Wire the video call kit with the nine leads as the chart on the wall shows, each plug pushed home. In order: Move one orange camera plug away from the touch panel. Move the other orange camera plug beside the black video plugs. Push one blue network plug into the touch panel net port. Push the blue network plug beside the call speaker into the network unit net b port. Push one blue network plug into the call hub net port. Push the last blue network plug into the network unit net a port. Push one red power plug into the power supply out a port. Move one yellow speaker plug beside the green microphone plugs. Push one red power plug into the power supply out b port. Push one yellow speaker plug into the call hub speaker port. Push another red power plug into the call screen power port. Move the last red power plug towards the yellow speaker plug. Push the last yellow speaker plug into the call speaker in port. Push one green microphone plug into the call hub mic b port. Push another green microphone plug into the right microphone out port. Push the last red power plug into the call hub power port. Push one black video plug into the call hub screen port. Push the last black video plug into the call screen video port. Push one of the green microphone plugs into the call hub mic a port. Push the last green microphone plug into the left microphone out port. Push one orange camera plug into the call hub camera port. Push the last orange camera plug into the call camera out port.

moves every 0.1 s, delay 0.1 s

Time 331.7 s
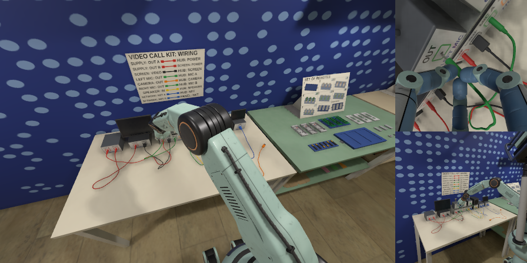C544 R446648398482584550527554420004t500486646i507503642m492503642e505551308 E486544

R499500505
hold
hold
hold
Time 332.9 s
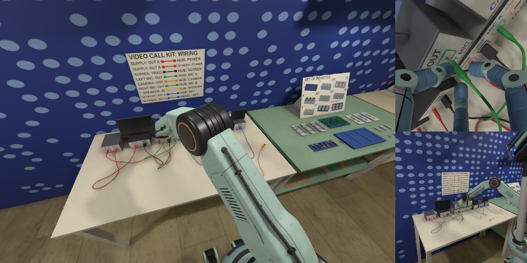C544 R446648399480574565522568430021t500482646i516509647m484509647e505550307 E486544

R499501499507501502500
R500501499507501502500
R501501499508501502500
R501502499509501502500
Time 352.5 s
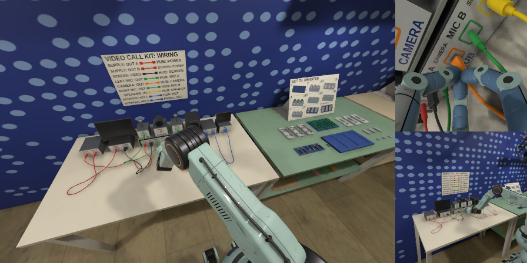C544 R442670398474541587514591461002t500490647i507505642m492503643e494571311 E486544

R498500513501500500500
R497499515
hold
R497500513
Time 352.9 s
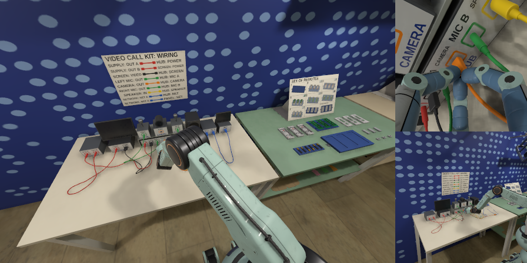C544 R442670400473541587514591461002t500490647i508505641m492504642e494572313 E486544

R499501508
R500501503
R500501500
R501501499
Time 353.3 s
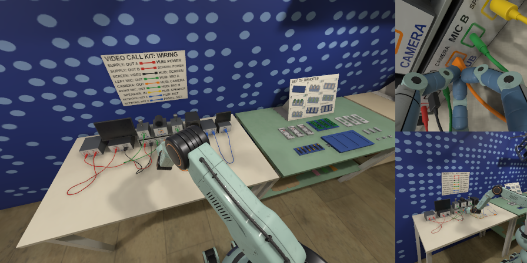C544 R442670399473541587514591461002t500490647i508504642m492503642e494572312 E486544

hold
Rm509499496
Ri491498495
hold
Rt500492500i509506505m492508504
Ri511508506m490509505
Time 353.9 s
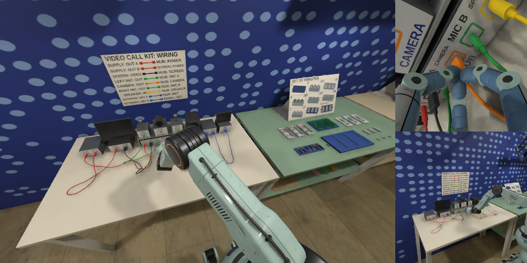C544 R443670398473541587513591462001t500490647i507503642m492502643e494572311 E486544

R500500500i512508506m489510505
R500499498i508506503m494505502
R501496494m500500499
R504489487499500499500i502502501m502498499
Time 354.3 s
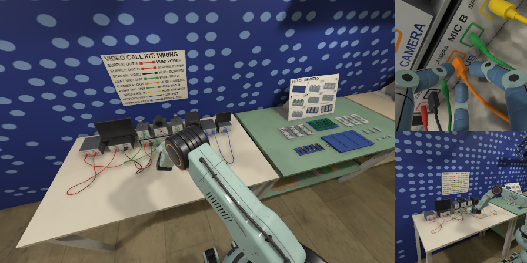C544 R443670398474540588513591462024t500482647i518510648m482511648e494571311 E486544

R508481478497500499500i501500500
R515479467495504499500i498498499
R521480458494509500500i496497499
R527482450493514500500i496497499
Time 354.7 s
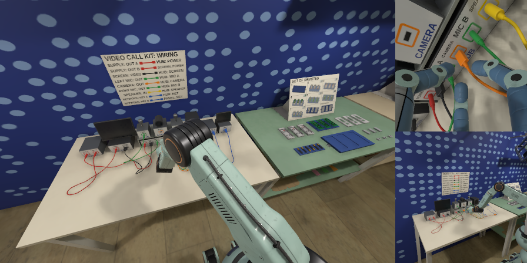C544 R446663388476544586514590458023t500482647i519512648m484509647e495560307 E486544

R532484446492518500500
R540487450492523500500
R547489457492528501500
R550493474494531502500
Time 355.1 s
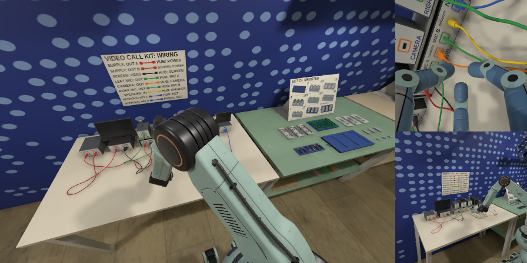C544 R462656367497553585500585447020t500482647i516509647m484509647e496545295 E486544

R551497490496534502500
R550500502497536503500
R546503509497536504500
R544506511497535505500
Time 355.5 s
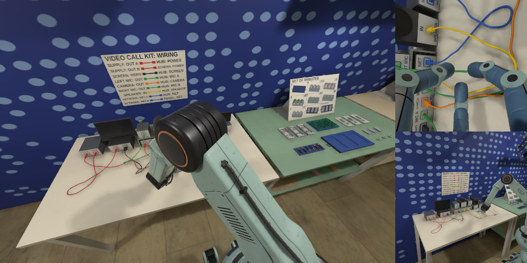C544 R484654360533559573470580449020t500482647i516509647m484509647e499540293 E486544

R544508511498535505500
R545510510498534505500
R544512509497533505500
R545512509497532505500
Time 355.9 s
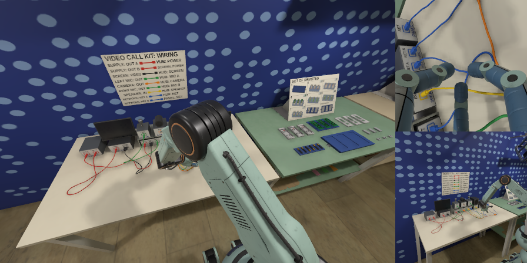C544 R505658364559565547442575469020t500482647i516509647m484509647e504545302 E486544

R544512509497530504500
R538511508495526501500
R530510506492521498500
R516505503494512498500
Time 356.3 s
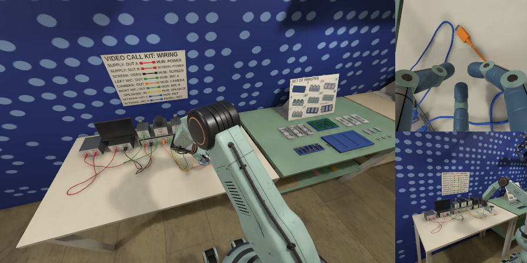C544 R524663367570571513429571495020t500482647i516509647m484509647e511552313 E486544

hold
hold
hold
R511505497
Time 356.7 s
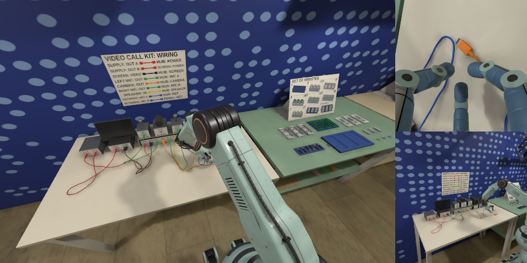C544 R528665367572570501430572499020t500482647i516509647m484509647e513556317 E486544

R520510493
R520513492
R515515494
R509517497500500499500
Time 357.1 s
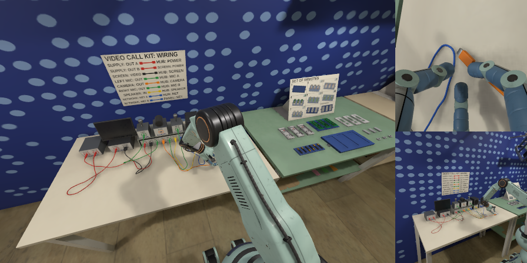C544 R534668365572570502430572499020t500482647i516509647m484509647e515556318 E486544

R504517499
R501513499
R500509500
R500505500
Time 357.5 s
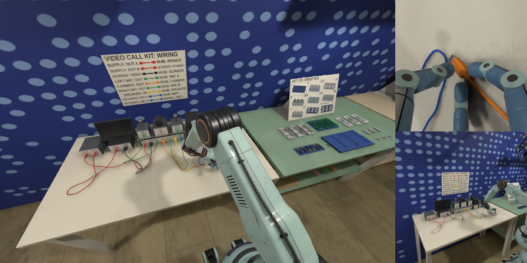C544 R537675364572569501431572498020t500482647i516509647m484509647e515560320 E486544

Ri500502500
hold
Ri501504500m500503501
Rt500508500i491497500m508497500
Ri485493492m515494492
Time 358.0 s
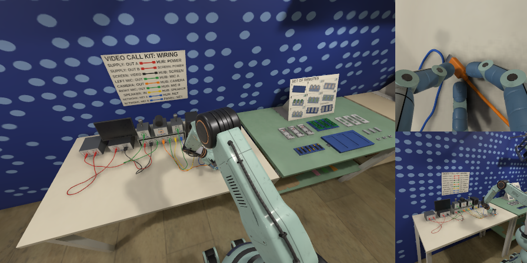C544 R537676364572569502431572499018t500482647i515507646m485507646e515561320 E486544

Rm513494493
Ri491496493m509496494
Ri492499496m507499496
Ri492500496
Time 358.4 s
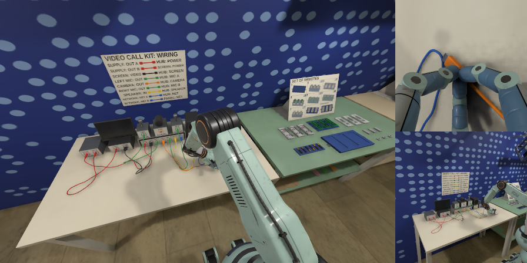C544 R537676364572569502431572499001t500489647i507502643m493502643e515561320 E486544

hold
hold
hold
hold
R500494500
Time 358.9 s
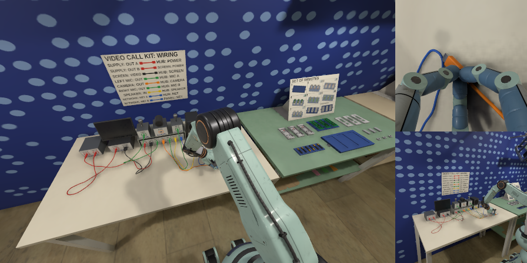C544 R537676364572569502431572499001t500490647i507502643m493502643e515561320 E486544

R500487500
R500479500
R500475500
R500482500
